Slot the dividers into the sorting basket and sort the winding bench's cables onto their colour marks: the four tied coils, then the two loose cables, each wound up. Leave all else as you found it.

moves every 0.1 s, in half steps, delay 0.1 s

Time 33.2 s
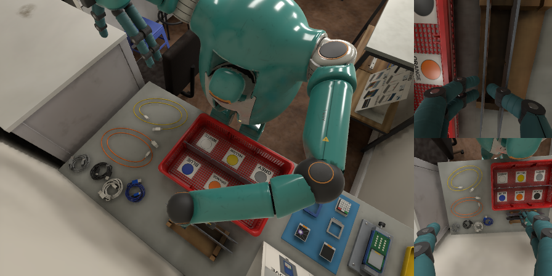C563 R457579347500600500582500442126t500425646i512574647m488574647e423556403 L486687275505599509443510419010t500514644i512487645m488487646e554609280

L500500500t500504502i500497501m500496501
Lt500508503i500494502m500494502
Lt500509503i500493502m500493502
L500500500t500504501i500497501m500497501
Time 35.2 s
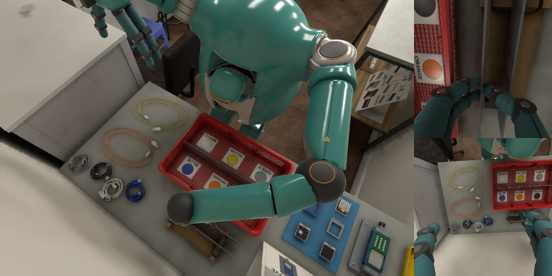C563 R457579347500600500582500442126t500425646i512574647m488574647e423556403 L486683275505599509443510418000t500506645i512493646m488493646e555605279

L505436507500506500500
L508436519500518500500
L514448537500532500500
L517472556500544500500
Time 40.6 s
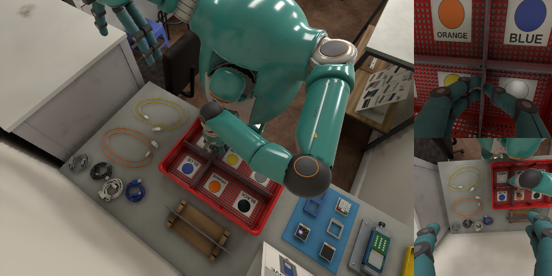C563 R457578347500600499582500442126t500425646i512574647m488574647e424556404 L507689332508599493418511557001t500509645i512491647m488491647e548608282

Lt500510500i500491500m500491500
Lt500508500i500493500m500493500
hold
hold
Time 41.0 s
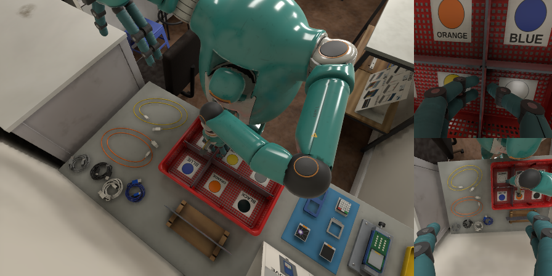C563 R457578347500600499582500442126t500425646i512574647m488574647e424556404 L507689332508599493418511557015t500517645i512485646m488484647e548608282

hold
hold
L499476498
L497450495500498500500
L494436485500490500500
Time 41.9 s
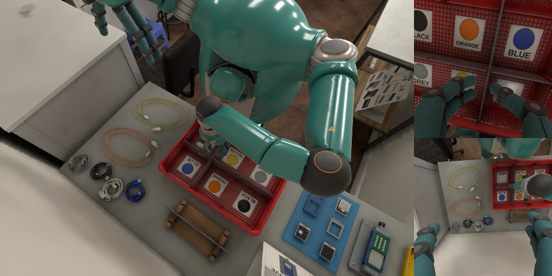C563 R457578347500600499582500442126t500425646i512574647m488574647e424556404 L503675322509599495408511537018t500518645i512483646m488483647e555599280

L464496408500436500500
L463496406498436501500
L461496410498436501500
L459496411498436501500e494498502
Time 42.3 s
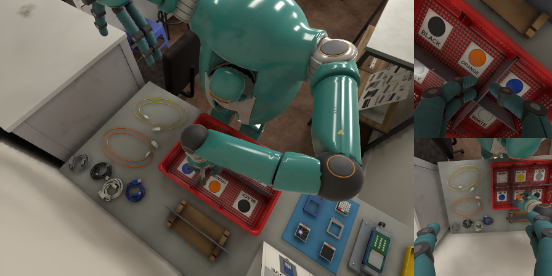C563 R457578347500600499582500442126t500425646i512574647m488574647e424556404 L496674305511599500401511496018t500518645i512483646m488483647e558600279

L461496413500436500500
L462496412500434503500
L466496409500434503500
L467502411498438501500
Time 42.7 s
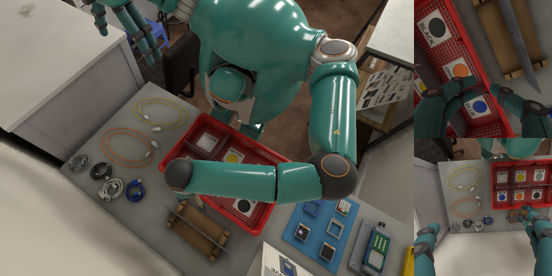C563 R457578347500600499582500442126t500425646i512574647m488574647e424556404 L488673286510599505414511449018t500518645i512483646m488483647e555601279

L470514419498444501500
L481532445498460501500
L491544470498480501500
L498532490
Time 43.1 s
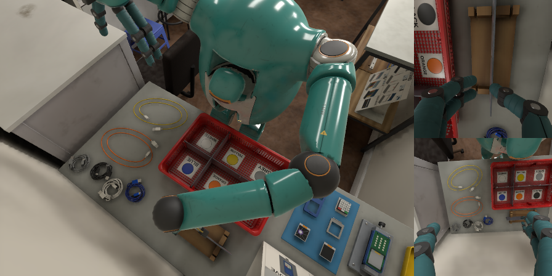C563 R457578347500600499582500442126t500425646i512574647m488574647e424556404 L482676270506599508441511420018t500518645i512483646m488483647e550605281

L499512498
hold
hold
hold
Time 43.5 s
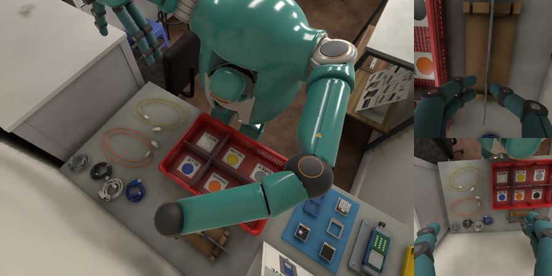C563 R457578347500600499582500442126t500425646i512574647m488574647e424556404 L481680268506600508443510418018t500518645i512483646m488483647e549607282

hold
L500502500
hold
L500502500
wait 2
L499516498t500499500i500501500m500502500
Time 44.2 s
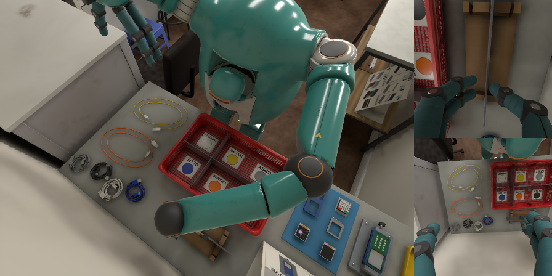C563 R457578347500600499582500442126t500425646i512574647m488574647e424556404 L481680268506600508443510419018t500518645i512483646m488483647e549608282

L499530496502500499500t500492497i500507498m500508497
L501536494t500498499i500502499m500503499
L499532496t500491497i500507498m500508497
L502520499t500502502i500499501m500498501
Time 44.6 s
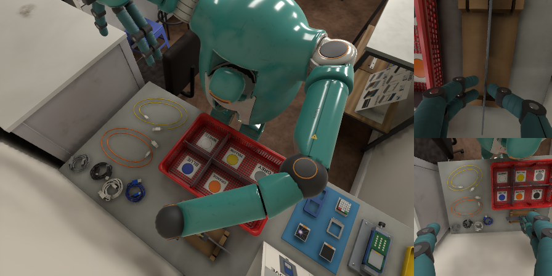C563 R457578347500600499582500442126t500425646i512574647m488574647e424556404 L481686267506599509443511419010t500514644i512486645m488487645e547612283

L502506499t500497500i500503500m500502500
L500500500t500505502i500497501m500496501
Lt500502501i500498501m500498501
hold
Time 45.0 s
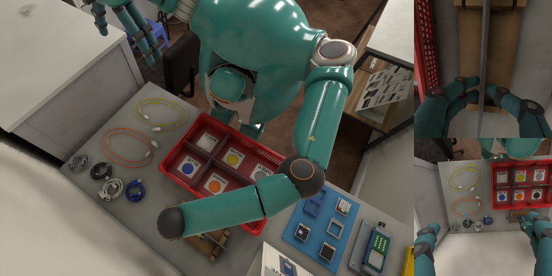C563 R457578347500600499582500442126t500425646i512574647m488574647e424556404 L481688267506599508443511419008t500513644i512488646m488488645e547612283

hold
hold
hold
Lt500496500i500505500m500504500
hold
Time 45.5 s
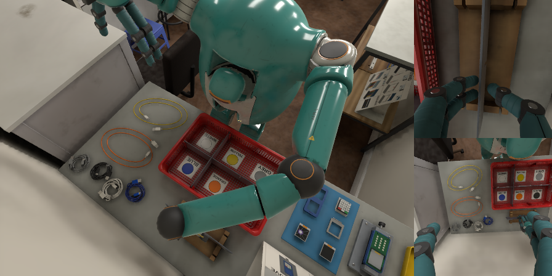C563 R457578347500600499582500442126t500425646i512574647m488574647e424556404 L481688267506599508443511419012t500515645i512486647m488486646e547612283

Lt500496500i500505500m500505500
Lt500496500i500505500m500505500
Lt500496500i500505500m500505500
Lt500496500i500505500m500505500
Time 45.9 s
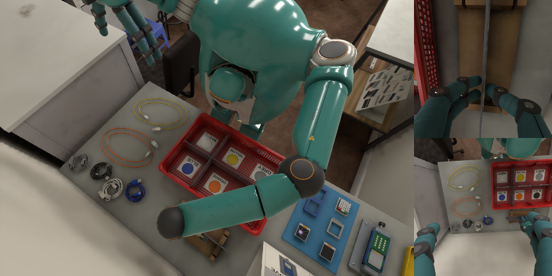C563 R457578347500600499582500442126t500425646i512574647m488574647e424556404 L481688267506599508443511419003t500511645i512491647m488491647e547612283

Lt500495498i500504498m500504498
Lt500483490i500513493m500513493
Lt500472481i500522487m500521487
Lt500470479i500524486m500524486
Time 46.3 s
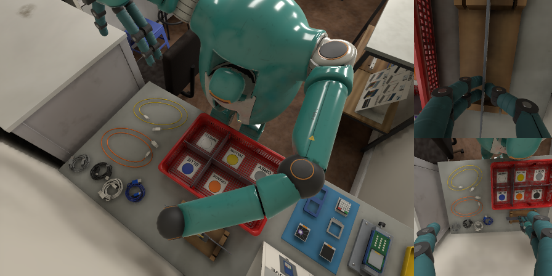C563 R457578347500600499582500442126t500425646i512574647m488574647e424556404 L481688267506599508443511419000t500509645i512493647m488493646e547612283

Li500524486
L500486500t500471481
L498460501
L498440501t500472481i500525486
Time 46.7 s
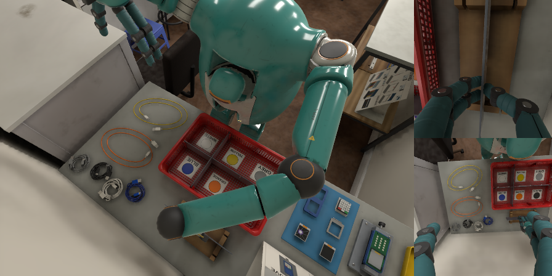C563 R457578347500600499582500442126t500425646i512574647m488574647e424556404 L481686267506599508443511419000t500507644i512494646m488494646e548610282

L500434500
L506434505500506500500
L519432516500516500500
L535448532502530499500
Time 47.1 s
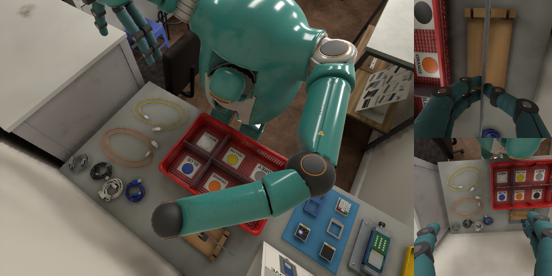C563 R457578347500600499582500442126t500425646i512574647m488574647e424556404 L482672268506599508440510421000t500507644i512494646m488494646e551602281

L551474545502544499500
L561496552500552500500
L564502556500554500500
L562502557502554499500
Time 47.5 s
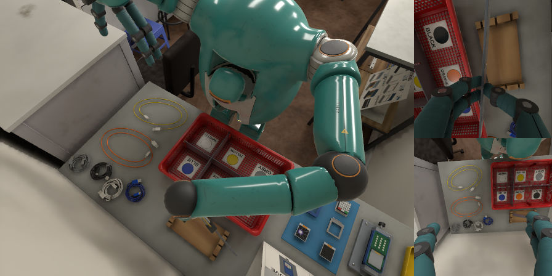C563 R457578347500600499582500442126t500425646i512574647m488574647e424556404 L491667277508600506420510440000t500507644i512494646m488494646e561599278

L562502557502556499500
L562500557502554499500e545484495
L562500557500554497500
L562500557499554498500
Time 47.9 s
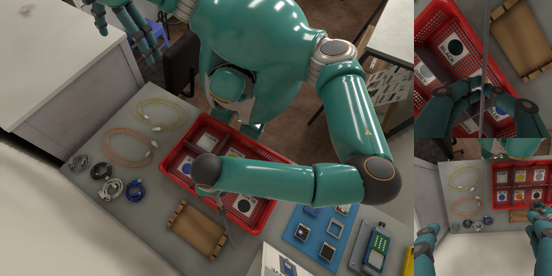C563 R457578347500600499582500442126t500425646i512574647m488574647e423556404 L505667289510600502403510477000t500507644i512494646m488494646e572596276

L561502555500554500500
L561502555502554499500
L562500557502554499500
L562502554502552499500
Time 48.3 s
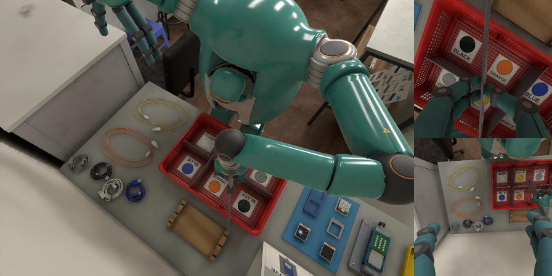C563 R457578347500600499582500442126t500425646i512574647m488574647e423556404 L518667301510599497402510517000t500507644i512494646m488494646e581594276

L563506551502552499500
L552516539500544500500e524500503
L530530525500528500500e507510500
L514530512500512497500
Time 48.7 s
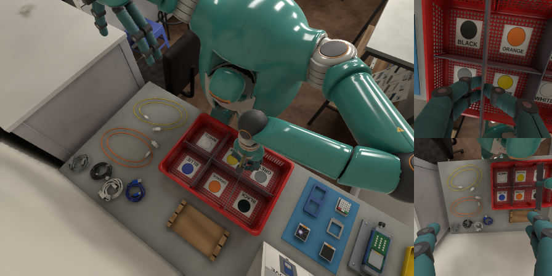C563 R457578347500600499582500442126t500425646i512574647m488574647e423556404 L531669311508599494415510552000t500507644i512494646m488494646e588594276

L503516505
L500504500500500500500
hold
hold
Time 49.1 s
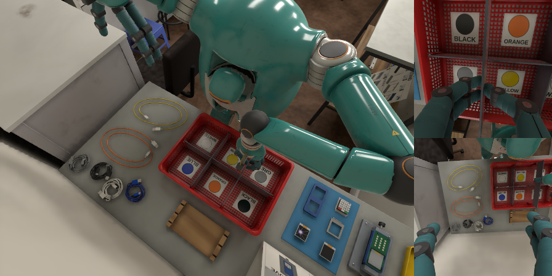C563 R457578347500600499582500442126t500425646i512574647m488574647e423556404 L533673313509599493418511557000t500507644i512494646m488494646e588596276

L498510501
L500520503499502498500
L500528503
L500530500
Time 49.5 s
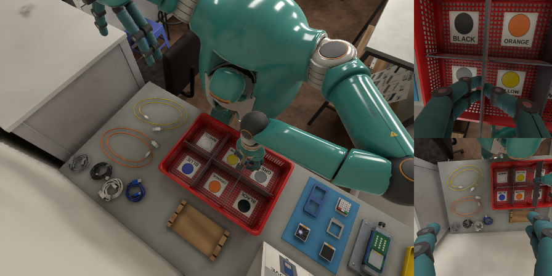C563 R457578347500600499582500442126t500425646i512574647m488574647e423556404 L533675313509599493419511557000t500507644i512494646m488494646e587598276

L499532498
L499530498
L500528500
L501526502
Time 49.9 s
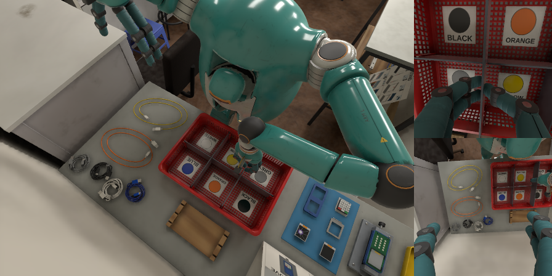C563 R457578347500600499582500442126t500425646i512574647m488574647e423556404 L532683313509599493419512557000t500507644i512494646m488494646e585604275

L501524502
L501524502
L501522502
L501518502
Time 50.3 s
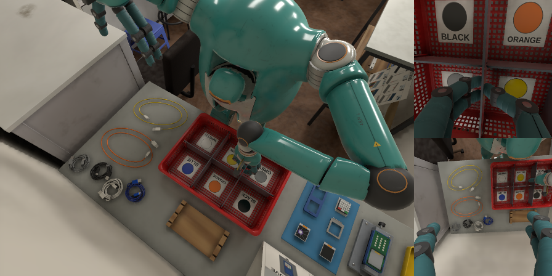C563 R457578347500600499582500442126t500425646i512574647m488574647e423556404 L533687313509599493419512557000t500507644i512494646m488494646e585607275

L500510500
hold
hold
Lt500479487i500520489m500519490
Lt500492496i500507497m500507497
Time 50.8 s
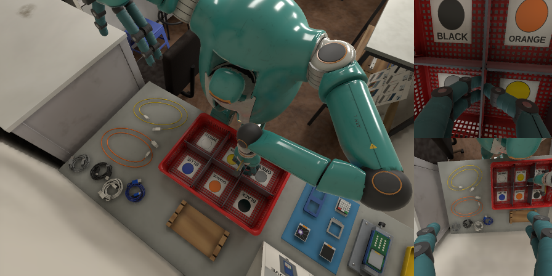C563 R457578347500600499582500442126t500425646i512574647m488574647e423556404 L533690313509599492419512557000t500507644i512494646m488494646e584608275

Lt500501500i500499500m500499500
L500502500t500502500i500498500m500498500
Lt500503500i500497500m500497500
Lt500504500i500496500m500496500
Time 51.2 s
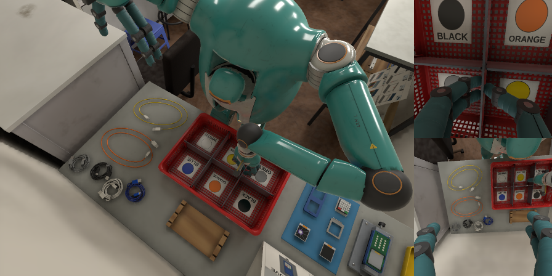C563 R457578347500600499582500442126t500425646i512574647m488574647e423556404 L533690313509599493419512557000t500509644i512492646m488492646e584608275

Lt500509500i500491500m500491500
Lt500507501
hold
hold
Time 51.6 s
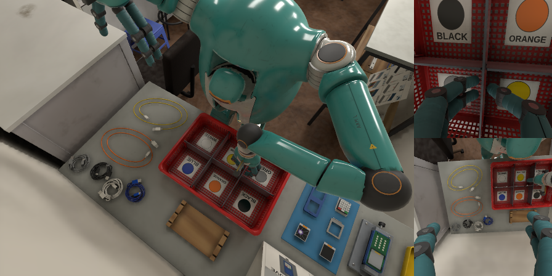C563 R457578347500600499582500442126t500425646i512574647m488574647e423556404 L533690313509599493419512557014t500516644i512485646m488485646e584608275

hold
hold
Re507488510
R500498500502500499500e515474518 Lt500501500
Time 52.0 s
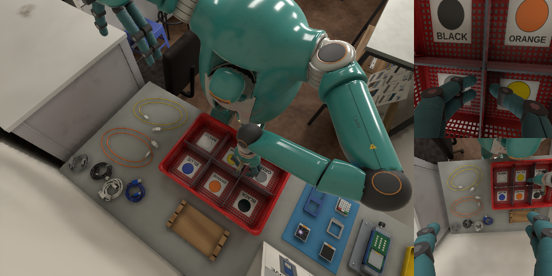C563 R457578347500600500582500442126t500425646i512574647m488574647e423556404 L533690313509599493419512557018t500518645i512482646m488482646e584608275

Re519466531
R500502500e521466529
Re521468529
Re524466527
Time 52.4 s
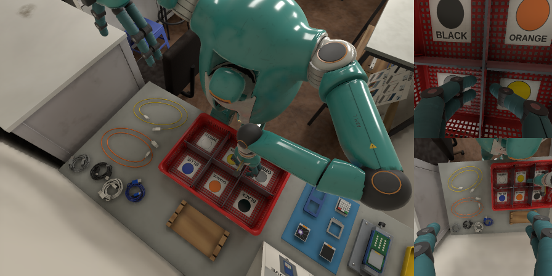C563 R457578347500600500582500442126t500425646i512574647m488574647e427550409 L533690313509599493419512557019t500519645i512482646m488482646e584609275

Re526470523
Re529468524
Re533466523
Re533470519
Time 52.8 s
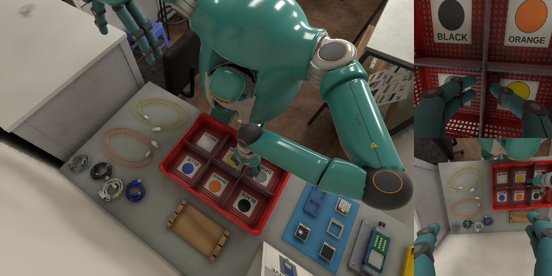C563 R457578347500600501582500442126t500425646i512574647m488574647e435541415 L533690313509599493419512557019t500519645i512482646m488482646e585608275

Re537468521
Re537470518
Re539472517
Re540472516
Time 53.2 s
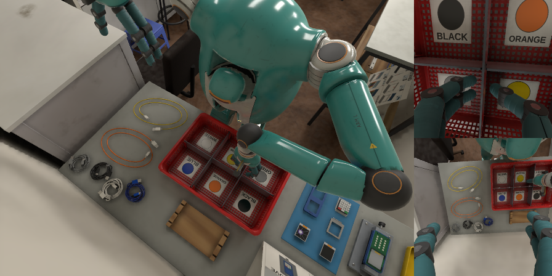C563 R457578347500600500582500442126t500425646i512574647m488574647e440536418 L533690313509599492419512557019t500519645i512482646m488482646e585608275

Re540474511
hold
hold
L500500500
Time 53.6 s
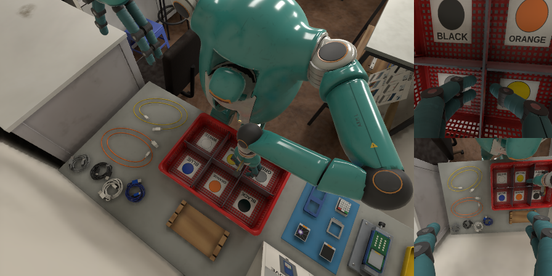C563 R457578348500600500582500442126t500425646i512574647m488574647e448531421 L533690313509599493419512557019t500519645i512482646m488482646e585608276

hold
hold
R479524495500506500500t500504500i500496500m500496500e480512497 L502476499
R456550487500510500500t500512500i500488500m500488500e454530491 L502450499
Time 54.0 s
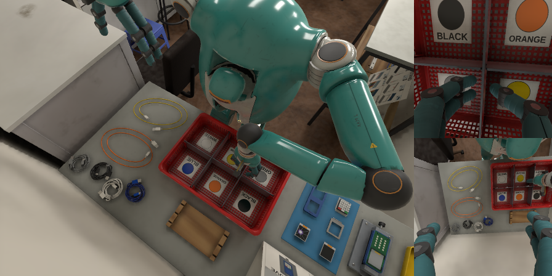C563 R457578347500600500581500442126t500425646i512574647m488574647e448531421 L533689313509599493419512557019t500519645i512482646m488482646e585608275

R436568482500514500500e432548487 L500438500503498500500
R427576483500518500500t500510499i500489499m500489499e425558487 L503434498504492499500
R425578484498520501500t500507499i500490499m500490499e430560488 L522434489511478502500
R425580484498520501500t500506500i500489500m500489500e443554489 L542438483519462506500
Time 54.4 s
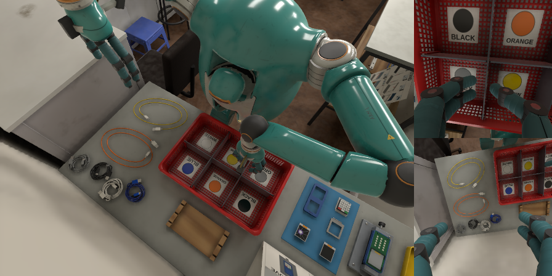C563 R443593344500600500574500433105t500438646i512560647m488560647e435540418 L534676313509599495416510554019t500519645i512482646m488482646e588600276

R427580483500520500500t500506500i500495500m500495500 L554452479523452508500
R426580481500520500500t500506500i500495500m500495500 L557460477526448509500
R425582480498520501500t500502500i500499500m500499500 L556468475527446508500
R426584479498520501500t500505501i500491500m500491500 L555470474526446509500
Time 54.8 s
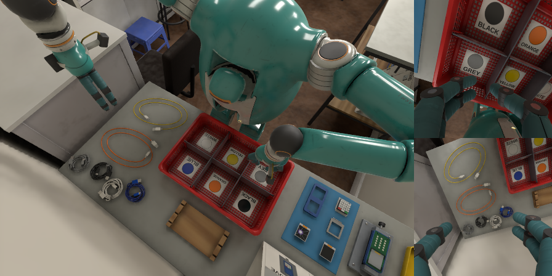C563 R427611340500600500563500423089t500445645i512552646m488552646e425550415 L545666309501599515402497522019t500519645i512482646m488482646e612592283

R426582481498520501500t500501500i500499500m500499500e479532478 L556470475526446509500
R426582481500520500500t500503500i500497500m500497500e483532475 L559470476529446509500
R425582480498520501500i500502500m500502500e482536471 L558470474527446510500
R423584478498520501500e481542467 L558470474526446509500
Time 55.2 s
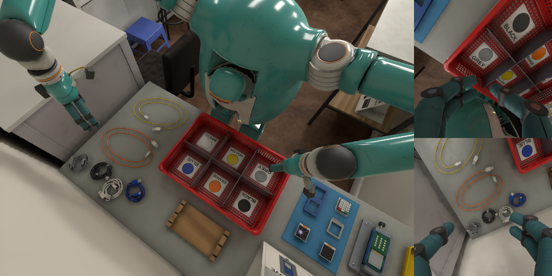C563 R411628336500600500551500414083t500448646i512548647m488548647e420558410 L557659304484594531403490480019t500519645i512482646m488482646e634586299

R422582479498518501500t500501500e482546461 L557468477527446508500
R422580479498518501500i500501500m500501500e484550460 L555468478527446508500
R423580481498520501500e486554459 L558470479526446509500
R427580483500520500500e487560460 L557474480526448509500
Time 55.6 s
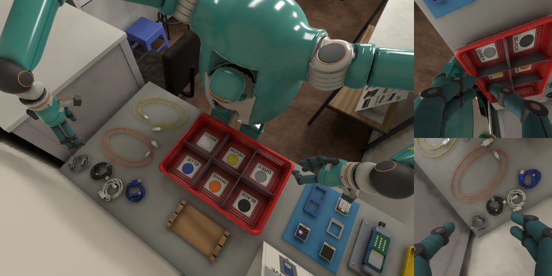C563 R394646331500600500538500407084t500448646i512549647m488549647e416568402 L568652299464585538420492441019t500519645i512482646m488482646e647581316

R426578486498520501500e488564459 L549474483523454508500
R428582487498520501500e492570457 L537480486519464506500e517498542
R434584486498518501500e496576456 L521488492510480503500
R445596488500514500500e501588453
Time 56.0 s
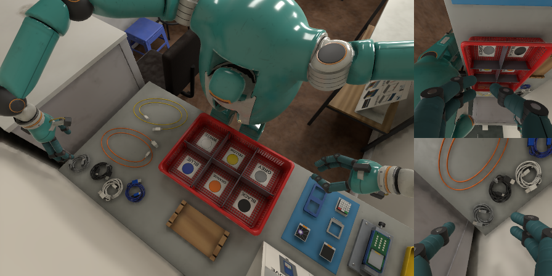C563 R378663328500600499524499403084t500449646i512549647m488549647e414582392 L578647295447577536442499418019t500519645i512482646m488482646e652578329

R463600489498510501500e504586461
R478594493e508576473
R492578499500502503500e506560481 L500500500
R498560501e504542488
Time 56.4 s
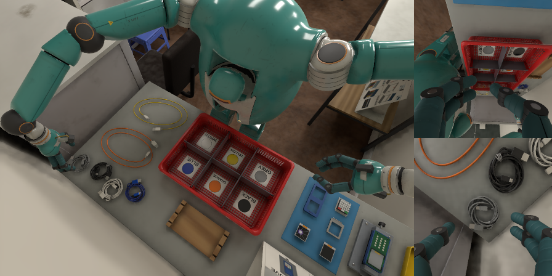C563 R371684327500600499518499402084t500449646i512549647m488549647e415600384 L578646295447577536443499418019t500519645i512482646m488482646e652578330

R500530500e499518496
Re498504501
R500500500
hold
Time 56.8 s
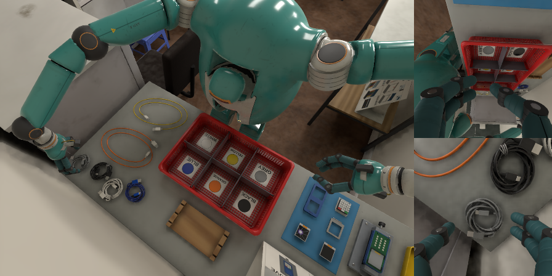C563 R371690327500600499517499402084t500449646i512549647m488549647e415606382 L578646295447577536443499418019t500519645i512482646m488482646e652578330

R500504500
R499518496
R500532493500500497500
R499536496
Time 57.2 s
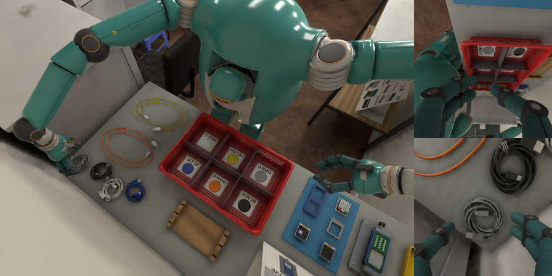C563 R371693326500600499517499402084t500449646i512549647m488549647e417611380 L578646295447577536443499418019t500519645i512482646m488482646e652578330

R499532498500500500500
R498520501
hold
hold
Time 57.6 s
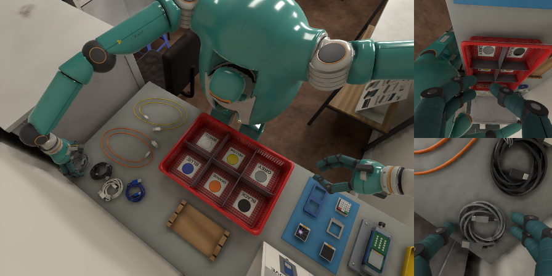C563 R371697326500600499517499402084t500449646i512549647m488549647e418615379 L578646295447577536443499418019t500519645i512482646m488482646e652578330

hold
R500502500t500509500i500492500m500491500
Rt500513500i500488500m500488500
Ri500488500m500488500
R499502498t500509500i500489500m500489500
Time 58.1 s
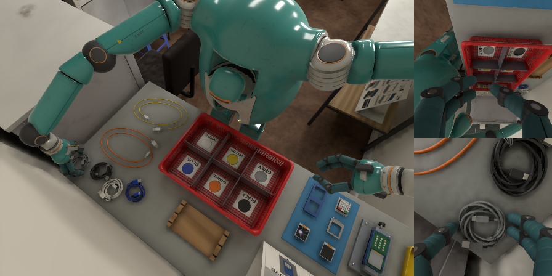C563 R371697326500600499517499402070t500455646i512542647m488542647e418615379 L578647295447577536443499418019t500519645i512482646m488482646e652578330

Rt500495500i500495500m500501500
Rt500498500i500499500m500498500
Rt500503500i500498500m500497500
Rt500509500i500497500m500495500
hold
